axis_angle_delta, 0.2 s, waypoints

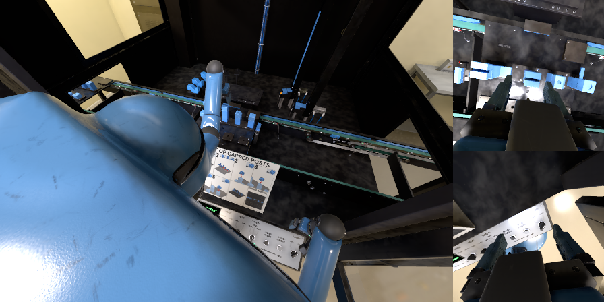R 407 -67 113, 8 3 -100, 26 -97 0, 94. L 555 673 326, 32 18 -93, 51 -86 0, 64. Base. Head 51 53. Camera 77 57 854, 38 47 -80, 77 -63 0

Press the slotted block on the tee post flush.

right position: 0.0 0.0 0.0; rotation: -0.05 -0.14 -0.99 0.4
left position: -2.5 4.4 -0.1; rotation: 0.42 -0.91 0.04 3.0
base: 0.0 0.0 0.0
head: -0.4 0.0
